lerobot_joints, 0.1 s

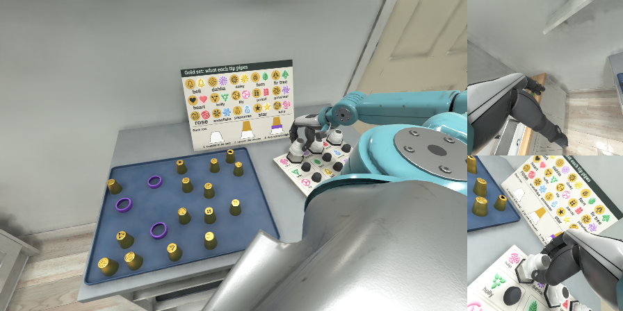R joints 95 121 -117 105 74 -27 14, 253 -624 913, 0 0 -100, 93 -37 0, 31, tips 17 22 125, 21 70 126, 4 67 126. L joints 124 26 -54 65 67 -115 31, 520 226 1426, 0 0 -100, -100 0 0, 96, tips 15 12 123, 21 -106 124, 4 -106 125. Torso joints 349. Base. Head -52 46. Camera 103 -63 1406, 43 -55 -72, -79 -62 0
{"right_j1.pos": 95.4, "right_j2.pos": 121.4, "right_j3.pos": -117.4, "right_j4.pos": 105.1, "right_j5.pos": 73.5, "right_j6.pos": -27.1, "right_j7.pos": 13.6, "right_grip.pos": 33, "right_thumb_x.pos": 16.6, "right_thumb_y.pos": 22.0, "right_thumb_z.pos": 124.7, "right_index_x.pos": 20.9, "right_index_y.pos": 69.6, "right_index_z.pos": 125.6, "right_middle_x.pos": 4.2, "right_middle_y.pos": 67.4, "right_middle_z.pos": 125.7, "left_j1.pos": 123.5, "left_j2.pos": 26.0, "left_j3.pos": -53.9, "left_j4.pos": 64.9, "left_j5.pos": 67.5, "left_j6.pos": -114.9, "left_j7.pos": 31.3, "left_grip.pos": 100, "left_thumb_x.pos": 15.2, "left_thumb_y.pos": 12.0, "left_thumb_z.pos": 123.1, "left_index_x.pos": 21.2, "left_index_y.pos": -105.7, "left_index_z.pos": 124.2, "left_middle_x.pos": 4.1, "left_middle_y.pos": -106.2, "left_middle_z.pos": 125.3, "t1.pos": 349.2, "forward.pos": 0.0, "left.pos": 0.0, "turn_left.pos": 0.0, "pan.pos": -52.0, "tilt.pos": 46.0}

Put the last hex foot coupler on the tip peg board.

{"right_j1.pos": 96.4, "right_j2.pos": 120.7, "right_j3.pos": -120.2, "right_j4.pos": 103.8, "right_j5.pos": 72.3, "right_j6.pos": -25.1, "right_j7.pos": 14.2, "right_grip.pos": 17, "right_thumb_x.pos": 17.9, "right_thumb_y.pos": 40.1, "right_thumb_z.pos": 120.6, "right_index_x.pos": 20.3, "right_index_y.pos": 57.8, "right_index_z.pos": 122.7, "right_middle_x.pos": 4.7, "right_middle_y.pos": 62.3, "right_middle_z.pos": 123.3, "left_j1.pos": 124.3, "left_j2.pos": 25.6, "left_j3.pos": -53.9, "left_j4.pos": 64.0, "left_j5.pos": 67.4, "left_j6.pos": -115.1, "left_j7.pos": 30.8, "left_grip.pos": 100, "left_thumb_x.pos": 15.2, "left_thumb_y.pos": 12.0, "left_thumb_z.pos": 123.1, "left_index_x.pos": 21.2, "left_index_y.pos": -105.7, "left_index_z.pos": 124.2, "left_middle_x.pos": 4.1, "left_middle_y.pos": -106.2, "left_middle_z.pos": 125.3, "t1.pos": 345.2, "forward.pos": 0.0, "left.pos": 0.0, "turn_left.pos": 0.0, "pan.pos": -52.0, "tilt.pos": 46.0}
